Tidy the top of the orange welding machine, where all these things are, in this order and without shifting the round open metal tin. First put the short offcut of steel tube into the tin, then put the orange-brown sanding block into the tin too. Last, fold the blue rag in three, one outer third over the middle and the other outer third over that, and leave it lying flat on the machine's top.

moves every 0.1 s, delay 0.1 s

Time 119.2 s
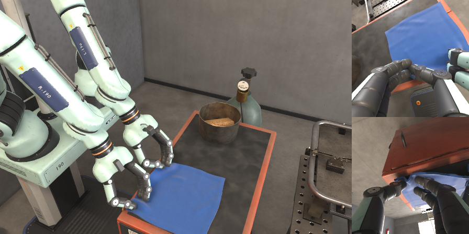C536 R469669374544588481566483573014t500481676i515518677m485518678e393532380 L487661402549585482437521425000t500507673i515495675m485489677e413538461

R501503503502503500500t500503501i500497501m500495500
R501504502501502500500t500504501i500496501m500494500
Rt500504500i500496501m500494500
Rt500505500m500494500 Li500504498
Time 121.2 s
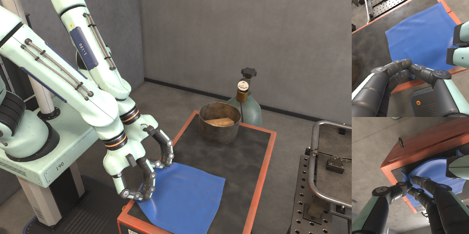C536 R474661372532594486571486569000t500494676i515512678m485502677e391531380 L487661402549585482437521425000t500507673i515495675m485489677e413538461

hold
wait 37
R503498498502500504500 L503498499501500504500
R507497496503500508500 L506497499503500508500
R510497496504500510500 L509496498504500510500
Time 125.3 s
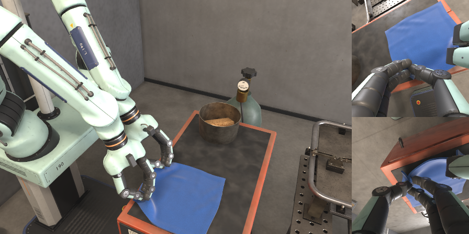C536 R474661372530594487572487568000t500494676i515512678m485502677e392532379 L487661402548586483436520426000t500507673i515495675m485489677e415537462

R511496497505500511500 L509495498504500511500
R510495496506500511500 L508494497504500512500
R511496495506500511500 L509495497504500512500
R511498495505500511500 L510497497504500512500
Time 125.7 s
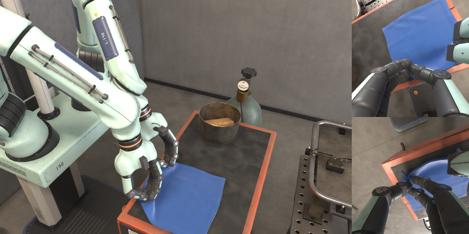C536 R479659370513599494573494568000t500494676i515512678m485502677e400537374 L491659401532594489434514427000t500507673i515495675m485489677e436537469

R511498496505500511500 L510498497504500512500
R511499496505500511500 L510498497504500513500
R511500495505500511500 L510499497504500513500
R512501495505500512500 L511501497504500512500
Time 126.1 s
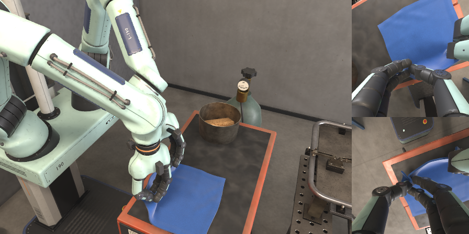C536 R483658369498600502574501567000t500494676i515512678m485502677e411543372 L494658400515599495432507427000t500507673i515495675m485489677e449542469

R512502495505500511500 L511502497504500511500
R512504495505500511500 L512503496504500511500
R511505495504500511500 L513504496504500512500
R511506496504500511500 L513506496504500512500
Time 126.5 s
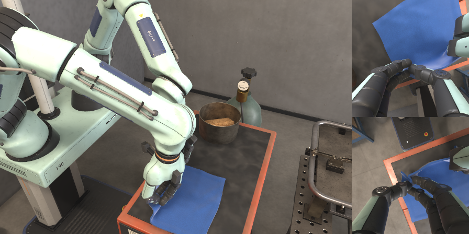C536 R487659367481598509573508568000t500494676i515512678m485502677e423553371 L499659399499600501431500427000t500507673i515495675m485489677e459550465

R511507496504500510500 L512507496503500511500
R509509496504500510500 L510508496503500510500
R508510496504500509500 L509509497503500509500
R507511497504500508500 L508511498503500508500
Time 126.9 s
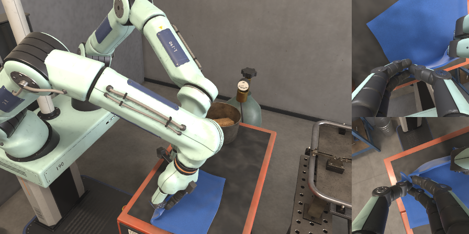C536 R491662365469594514572514568000t500494676i515512678m485502677e432562371 L503661397485599505432494427000t500507673i515495675m485489677e466558461

R506511497503500507500 L506511498503500507500
R503507499 L503507499
R501503500 L501503500
hold
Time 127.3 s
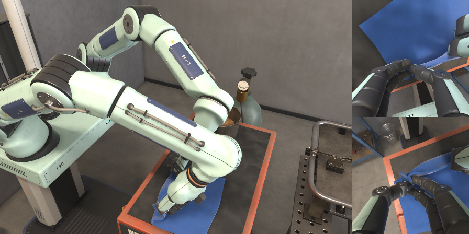C536 R493666364460590518570517569000t500494676i515512678m485502677e440572371 L505665396476597509432490427000t500507673i515495675m485489677e472568457

hold
hold
hold
hold
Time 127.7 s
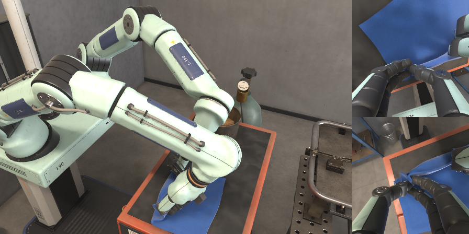C536 R493666364460590518570517569000t500494676i515512678m485502677e440572371 L505666397476597509432490427000t500507673i515495675m485489677e472568457

hold
hold
hold
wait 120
R503500499 L506500498
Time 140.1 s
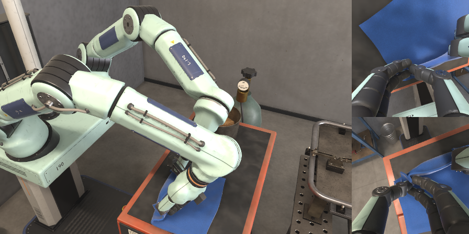C536 R493666364460590518570517569000t500494676i515512678m485502677e440572371 L505665397476597509432490427000t500507673i515495675m485489677e472568457

R506500498 L511500496
R505500498 L509500496
hold
L499499500
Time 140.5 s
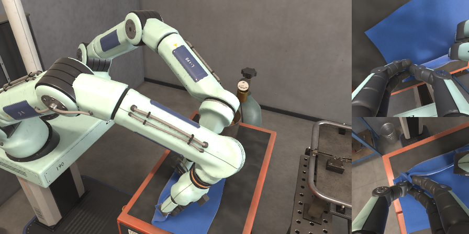C536 R495666364460590518570517569000t500494676i515512678m485502677e441574371 L508665395476597509432490427000t500507673i515495675m485489677e473571456

hold
hold
hold
hold
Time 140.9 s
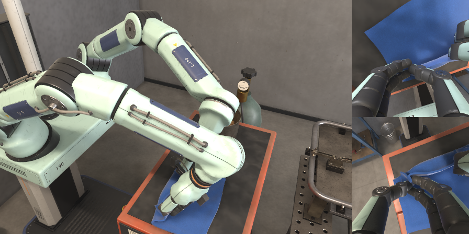C536 R495666364460590518570517569000t500494676i515512678m485502677e441573371 L508665395476597509432490427000t500507673i515495675m485489677e473570456

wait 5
R499500497t500511494i500491496m500494497 L502500503t500495498i500502499m500508497
R499500493t500498498i500501499m500506500 L504500506t500506501i500492501m500498499
R499500492t500487499i500513500m500516500 L505500507t500518503i500485503m500486501
R500500493t500480500i500518500m500523501 L504500505t500522503i500477503m500480501
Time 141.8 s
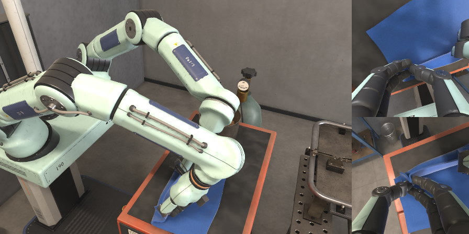C536 R494666362460590518570517569000t500493675i515513677m485504676e441574370 L509665397476597509432490427000t500509674i515492675m485489677e473570457

R500500494t500475502i500518501m500521502 L504500505t500520502i500481502
R500500494t500484501i500510500m500517501 L504500504
R499500495i500503500 L504499504
R501499496t500498500m500505500 L503499502i500498500
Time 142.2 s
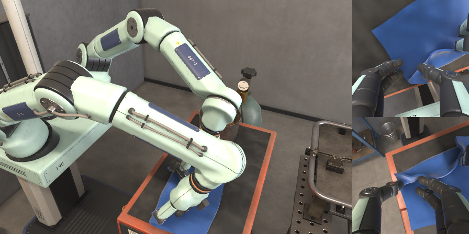C536 R494666359460590518570517569038t500468677i515531678m485527678e441575369 L511666399476597509432490427038t500531676i515471678m485470678e474570458

R506497495 L506498500
R512495494 L511496498
R517492493 L515494496
R519488492 L515492495
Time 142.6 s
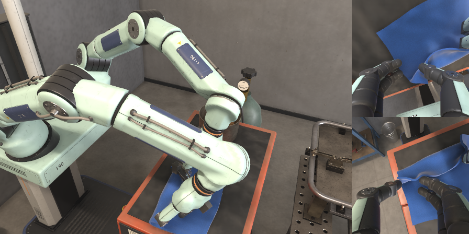C536 R498664357460590518570517569040t500467677i515531678m485530678e444580370 L514664399476597509432490427040t500532676i515470678m485469678e476573457

R520486493499499497500 L515490494
R519487493498497494500 L516488494500499499500
R517489494497496491500 L517488493499497496500
R514492495497496488500 L517489492499496493500
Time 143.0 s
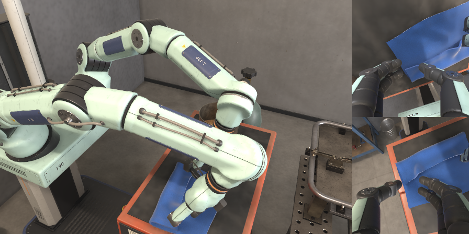C536 R505660354464592516570515570040t500467677i515531678m485530678e447584372 L520660396476597509433490427040t500532676i515470678m485469678e477578455

R512493496496495487500 L515492491498495491500
R512495496495495486500 L513494491497494490500
R512496497495494486500 L512495492497493490500
R511496497495494485500 L512496493497493490500
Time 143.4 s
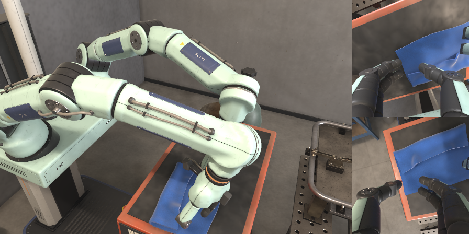C536 R512657352481598508566507575040t500468677i515531678m485530678e440572370 L528657392489599504438496421040t500532676i515470678m485469678e475576454

R511496496495494485500 L511497493497493490500
R511496496495495486500 L510497493496493490500
R509497497495496489500 L508497494497495491500
R506498499496496492500 L507497496497496494500
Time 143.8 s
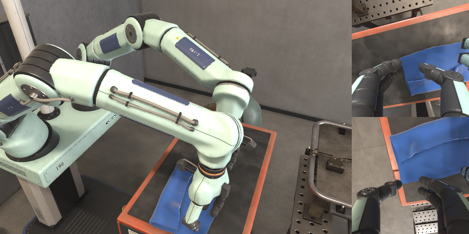C536 R516656350498600501561500579040t500468677i515531678m485530678e433565369 L532656390501600500445500416040t500532676i515470678m485469678e473572455

R503498499498498495500
hold
L500500500500500499500
R500500500
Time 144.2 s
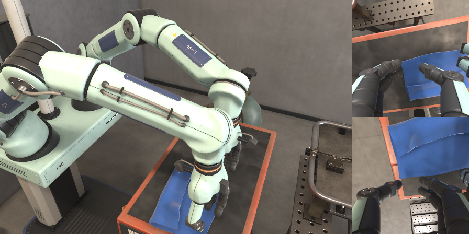C536 R518655350506600497558499581040t500468677i515531678m485530678e430561368 L534655388506600498449501414040t500532676i515470678m485469678e471569455

hold
R501505501 L500505500500500501500
R500513501501500502500 L500513498501501502500
R500520500502501504500 L500520497502501503500
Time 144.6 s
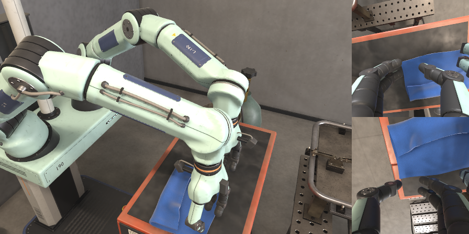C536 R518656350506600498558498581040t500468677i515531678m485530678e431563368 L534656388506600498449501414040t500532676i515470678m485469678e472571454

R500524500502502504500 L501524497501501504500
R500523501501502503500 L501523498501501504500
R500519501501501502500 L501519499
R499515500 L500515499500500501500
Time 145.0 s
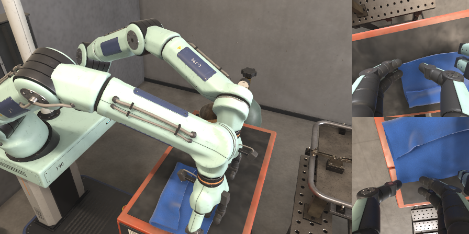C536 R518666350501600500560500580040t500468677i515531678m485530678e436568368 L534666387501600500447500415040t500532676i515470678m485469678e475579452

R499512499 L500512500
R500507500 L500508500
R500503501 L500503500
Rt500501500i500500501
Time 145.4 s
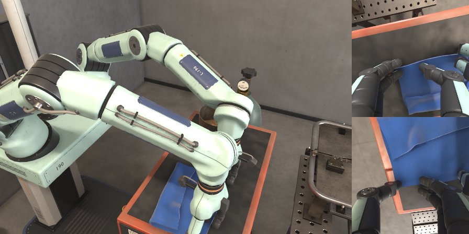C536 R518669350500600500560500580040t500467677i515530677m485530678e436570367 L534669387500600500447500415040t500532676i515470678m485470678e476580451

hold
R500503500500500501500
hold
Ri500501501
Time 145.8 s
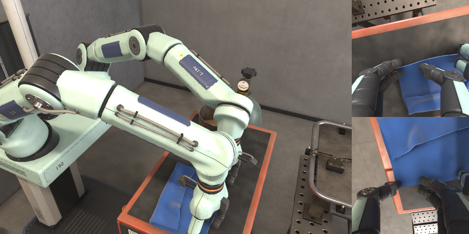C536 R518669350500600500560500580040t500468676i515530678m485530678e436570367 L534670387500600500447500415040t500532676i515470678m485469678e476580451

Rt500502500i500499500m500498500 Lt500499500i500502500m500501500
R500503501500502500500t500505500i500495500m500495500 L499502499500502500500t500496500i500505500m500505500
R501503503500504500500 L499503497500504500500
R501503504500505500500t500505500m500495500 L498503496500505500500t500496500i500505500
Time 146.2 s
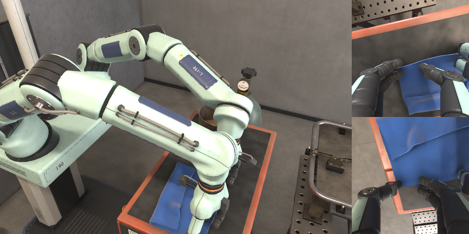C536 R518669350500600500562500579035t500470676i515528678m485528678e437570367 L534670387500600500446500416036t500530676i515472678m485471678e476580451

R501503504500505500500t500504500i500496500m500495500 L498502496500505500500t500496500i500505500m500504500
R502503504500505500500t500504500i500496500m500495500 L498503495500505501500t500496500i500505500m500504500
R502503504500505500500t500504500i500496500m500495500 L498503495500506501500t500496501i500505500
R502503504500505500500t500504500i500496501m500495500 L499503495500506500500t500497501i500505500m500503501
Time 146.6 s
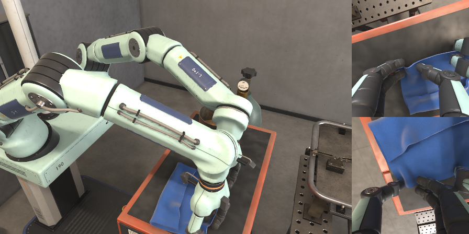C536 R519670352500600500568500574024t500475676i515522677m485522678e437570368 L533670385500600500440500420025t500525676i515478678m485476677e475582450

R501503504500505500500t500504501i500497501m500495500 L499502496500505500500t500497501i500505500m500503501
R501503504500505500500t500504501i500497501m500495500 L499503496500504500500t500496501i500505500m500503501
R501503503500504500500t500504500i500496500m500495500 L499503497500504500500t500496500i500505500m500504500
R501504503t500505500i500496500m500495500 L499503498t500495500i500505500m500504500
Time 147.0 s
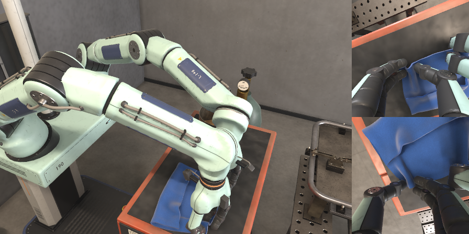C536 R519669353500600500573500568013t500481677i515516678m485516678e438570370 L532670383500600500434500425013t500518676i515484678m485481678e475583449

Rt500505500i500496501m500495500 Lt500495500i500505500m500504500
Rt500504500i500497501m500495500 Li500505500m500504500
R499502500t500504501i500496501m500495500 L500502500t500496501i500505500m500504501
R496498501499500498500t500504500i500495500m500495500 L497497502500500498500t500495500i500505500m500504501
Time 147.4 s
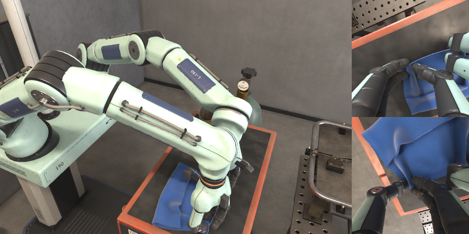C536 R520669354500600500573500568003t500486676i515513678m485510678e438569370 L532670383500600500433500426004t500514677i515490678m485485678e475583449

R492492502498500496500t500505500i500494500m500495500 L492491504499500495500t500495500i500505500m500504501
R489487504498500494500t500505500i500493500m500494500 L489486506498500494500t500494500i500505500m500505500e489465513
R489484504498500494500t500506500i500493499 L489483505498500494500t500494500i500505500m500506500
R491485503497500495500t500502499i500492498 L491485505498500495500t500493499m500507499
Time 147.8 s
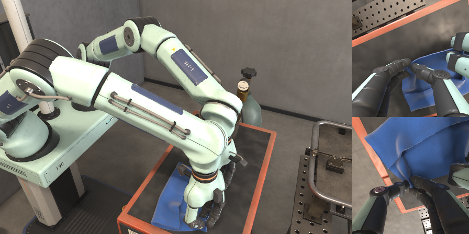C536 R516666355506600498573497568000t500488678i515511680m485507679e433563370 L529666384506600498433502426000t500511678i515494679m485488679e472574452

R493487502497500496500t500508496i500491496m500493497 L491488504499500495500t500498498m500508499
R495492502499500497500t500514493i500486494m500488494 L494492503t500494498i500503499m500504498
Rt500519491i500483492m500485493 L498497501500500499500t500489495i500507497m500508496
Ri500484493m500486494 Lt500483493i500510495m500511495
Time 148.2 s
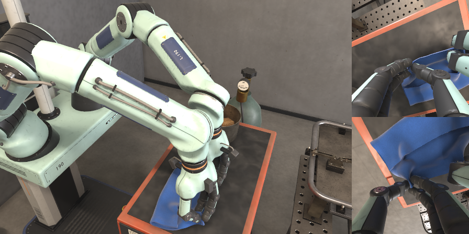C536 R514661356512599495573494568000t500489677i515510680m485504678e426556370 L526661385512599496433505426000t500511678i515496679m485489680e467565456

Lt500480491i500512494m500515494
Lt500481491m500515493
hold
R500500499
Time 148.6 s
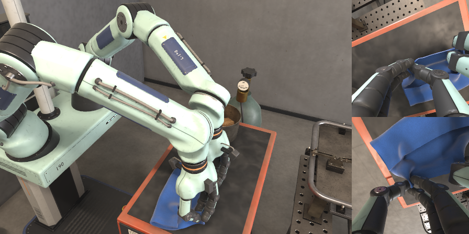C536 R514661356512599495573494568000t500489677i515510680m485503678e426556370 L526661385512599496433505426000t500509678i515501676m485489679e468565456

hold
hold
Le503500503
Le508501507
Le512502510
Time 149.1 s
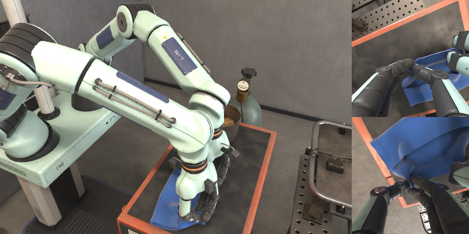C536 R514661356512599496573494568000t500489677i515510680m485503678e426556370 L526662385512599496433505425000t500509678i515501676m485489679e469565457

L500500501e513503510
Le513503510
Le513504510
Le513506510
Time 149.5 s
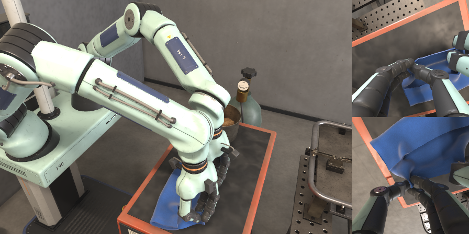C536 R514661356512599495573494568000t500489677i515510680m485503678e426556370 L526661385512599496433505425000t500509678i515501676m485489679e474567461

Le513507510
Le513507509
Le513507509
Le512508508
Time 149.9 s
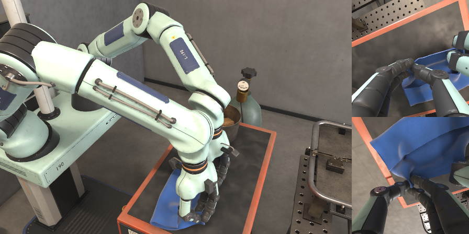C536 R514662356512599495573494568000t500489677i515510680m485503678e426556370 L526661385512599496433505426000t500509678i515501676m485489679e478569464

Le512509508
Le512509508
Le512510508
Le512511507
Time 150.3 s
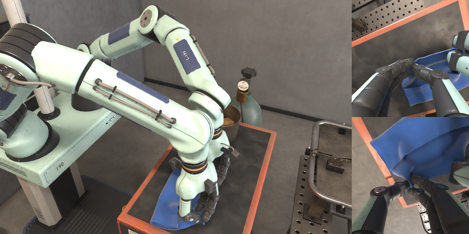C536 R514662356512599495573494568000t500489677i515510680m485503678e426556370 L526662385512599496433505426000t500509678i515501676m485489679e483572467

Le512511507
Le511511507
Le511512506
Le510513506
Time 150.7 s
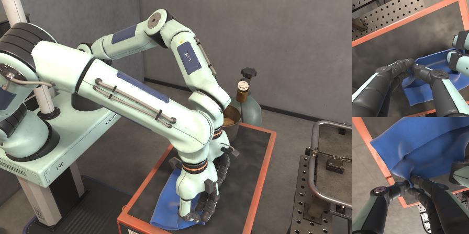C536 R514662356512599495573494568000t500489677i515510680m485503678e426556370 L526661386512599496433505425000t500509678i515501676m485489679e489578471

Le510514505
Le510515505
Le510515504
Le509514504
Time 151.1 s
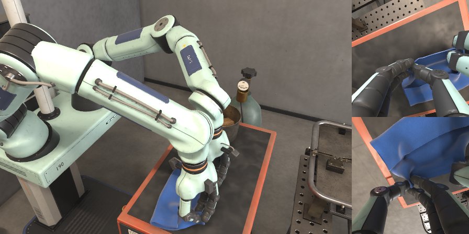C536 R514662356512599495573494568000t500489677i515510680m485503678e426556370 L526661385511599496433505426000t500509678i515501676m485489679e494584473

R498499500499500499500 L498499501500500498500e507510506
R494497501497500495500 L494497503498501495500
R489494503496500492500 L489495505497502492500
R486492504495500490500t500517492 L487493507496502490500
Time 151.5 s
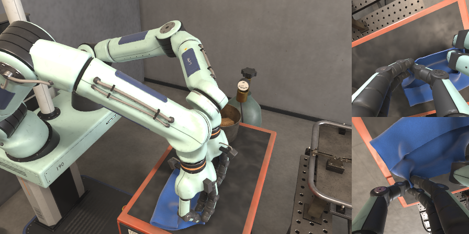C536 R513661356516598493573493568000t500489677i515510680m485503678e421552371 L525661386516599494433506426000t500509678i515501676m485489679e496584478

R486493504495500489500 L486493507496502490500
R486495504495500489500 L486494507496502490500
R485495504495500489500 L485495508496502489500m500515494
R485495505495500489500 L485496508496502489500
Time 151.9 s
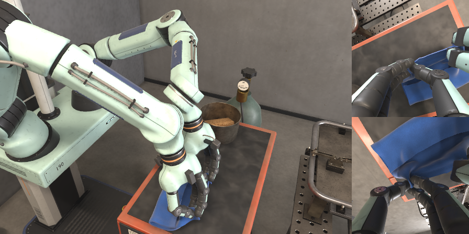C536 R508658358531594487571486569000t500490677i515510680m485503678e411543374 L520658388530595488432512427000t500509678i515501676m485490679e496577486

R485496504495500489500 L485497508497502490500e498489511
R487498504495500490500 L487499508497501491500
R488500503496501491500 L488501507497501491500
R490501502496501493500 L491501506498500493500
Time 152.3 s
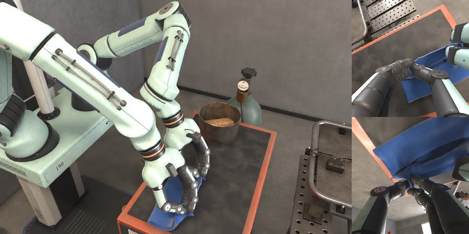C536 R503657360545587481568480570000t500490677i515510680m485503678e406536382 L514657391543588481433518428000t500509678i515501676m485490679e495573489

R493501501497501495500e503493526 L493501505499500495500
R495501500498500497500e504495523 L495502505500500497500e500500501
R494502501499500498500e506496525 L496502504500500497500e502502502
R492507503e513498535 L496501504499499497500
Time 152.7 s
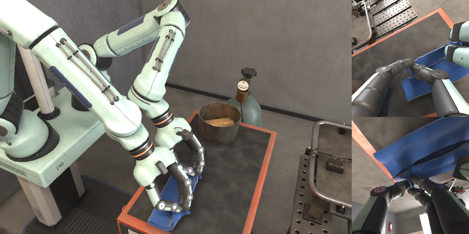C536 R501657361551583478567478571000t500490677i515510680m485503678e407534390 L511657392549585479433521428000t500509678i515501676m485490679e494572490

R492509503e519501546 L496501504499499497500
R494502501498501497500e519504555 L496502504500500497500
R495495499497501495500e517506561 L495502505499500496500
R494494499496501492500e522513571 L491503506498500495500
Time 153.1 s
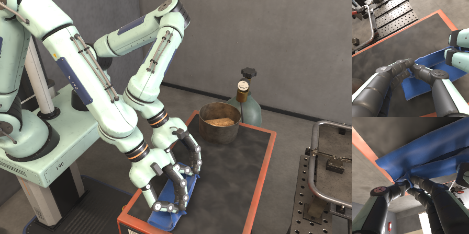C536 R498660363552583479566477571000t500490677i515510680m485503678e412534406 L510657393552582478435522428000t500509678i515501676m485490679e494572490

R492496501495501491500e524520571 L489504507498499493500
R490502502495501491500 L488506508498499492500
R488507501495501490500 L488509507497500491500
R489510501495501491500 L489512507497500491500
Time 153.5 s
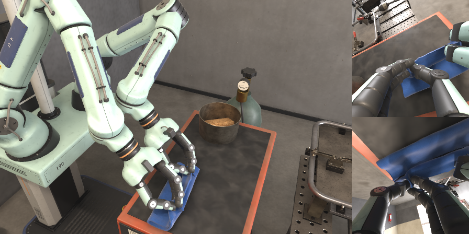C536 R495659364561575475564473572000t500490677i515510680m485503678e420540430 L506658395560576475437525427000t500509678i515501676m485490679e493570489

R491511501495501492500 L491513507498499493500
R493509499496500494500 L494511505499499495500
hold
Rm500494497
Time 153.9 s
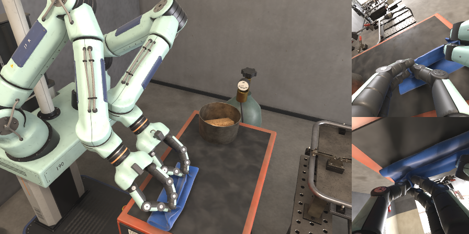C536 R492663364569566471560470574000t500492677i515511680m485498676e429550441 L502663396567568471440528426000t500509678i515501676m485490679e491571484

hold
hold
R505500495 L503501502
R510500493 L505501501
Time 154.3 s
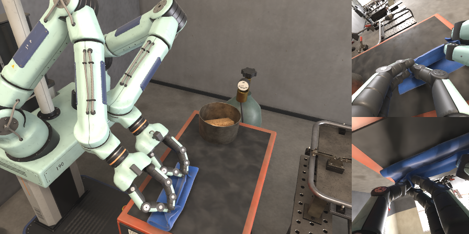C536 R492663364570566471560470574000t500491677i515511680m485498676e429550441 L502663396568568471440528425000t500509678i515501676m485490679e491571484

R509501494
hold
hold
hold
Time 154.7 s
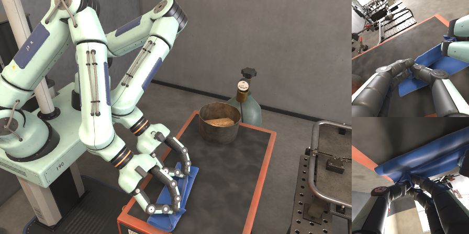C536 R495663363569566471560470574000t500491677i515511680m485498676e430550440 L503663396568568471440528426000t500509678i515501676m485490679e492571484

hold
R497500496t500512494i500486494m500497498 L501502505t500485492i500504497m500511494
R496500494t500498498i500499497m500511501 L501501507t500500496i500490500m500499497
R495500493t500483500i500514498m500521502 L501501509t500512498i500479502m500485499
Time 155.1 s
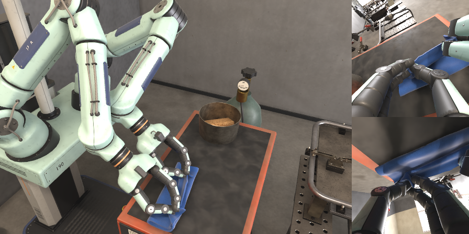C536 R495663363570566471560470574000t500492676i515512680m485499676e430550439 L503663396568568471440528426000t500509678i515501676m485490679e492571484

R494500492t500483500i500517498m500526502 L501502510t500518499i500474502m500481499
R495500494t500476501i500519499 L501501509t500522501i500479502m500480501
R496500495t500487501i500511500m500516501 L500500507t500514501i500485501m500489501
R497500496t500493500i500504500m500509500e502501500 L500500505m500496500
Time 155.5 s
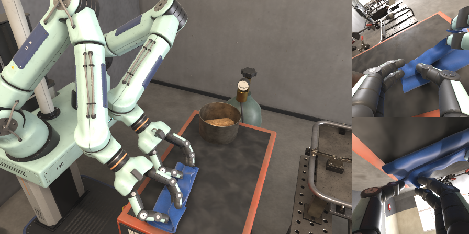C536 R493663360569566470560470574033t500471676i515530678m485524678e430550438 L504663400568568472440529425032t500529677i515476678m485472678e492570486

R496499498t500499500 L499500504i500495500
R492497500501500501500i500499500 L495498505501500501500
R488494502501500502500 L490495507501500502500
R485492504501500503500 L486491508501500503500
